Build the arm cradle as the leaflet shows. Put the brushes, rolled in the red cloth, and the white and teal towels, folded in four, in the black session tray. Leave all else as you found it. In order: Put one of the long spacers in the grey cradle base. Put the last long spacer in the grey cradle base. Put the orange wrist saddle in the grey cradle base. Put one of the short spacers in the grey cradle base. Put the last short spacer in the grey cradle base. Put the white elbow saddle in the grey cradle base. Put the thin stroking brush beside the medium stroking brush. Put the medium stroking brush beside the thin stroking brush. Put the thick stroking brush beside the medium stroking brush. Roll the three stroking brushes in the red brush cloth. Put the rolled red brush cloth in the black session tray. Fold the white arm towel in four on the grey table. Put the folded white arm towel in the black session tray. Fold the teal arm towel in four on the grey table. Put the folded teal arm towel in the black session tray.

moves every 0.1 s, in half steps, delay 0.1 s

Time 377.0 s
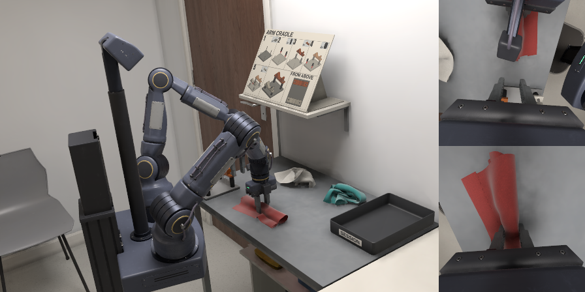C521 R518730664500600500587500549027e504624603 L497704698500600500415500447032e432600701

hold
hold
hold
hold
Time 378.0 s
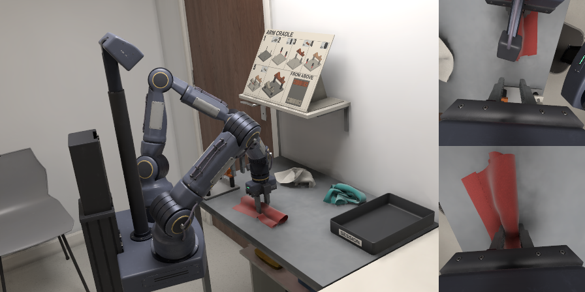C521 R518730664500600500587500549027e504624603 L497704698500600500415500447032e432600701

hold
hold
hold
hold
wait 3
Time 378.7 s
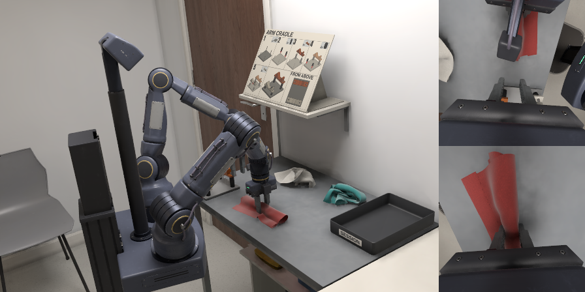C521 R518730664500600500587500549027e504624603 L497704698500600500415500447032e432600701

hold
hold
hold
hold
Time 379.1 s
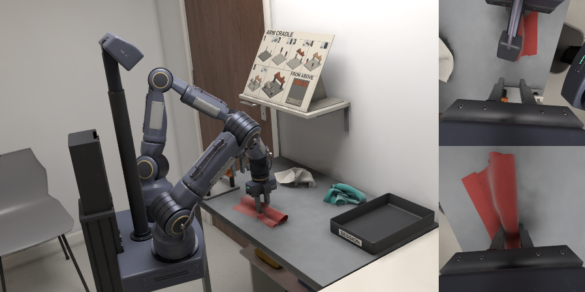C521 R518730664500600500587500549027e504624603 L497704698500600500415500447032e432600701

hold
hold
hold
hold
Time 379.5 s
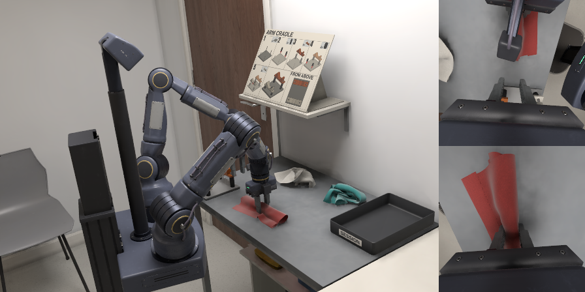C521 R518730664500600500587500549027e504624603 L497704698500600500415500447032e432600701

hold
hold
hold
hold
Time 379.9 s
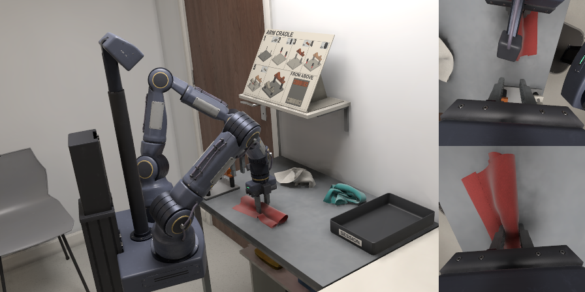C521 R518730664500600500587500549027e504624603 L497704698500600500415500447032e432600701

hold
hold
hold
hold
